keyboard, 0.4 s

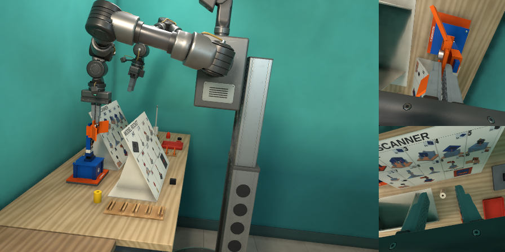R -292 185 1523, -21 98 0, 3 0 100, 42. L -362 284 1166, -1 100 0, -100 -1 4, 4. Base. Camera 546, 2 23 97, 99 -10 0

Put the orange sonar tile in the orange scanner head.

L> d1 f7 x4
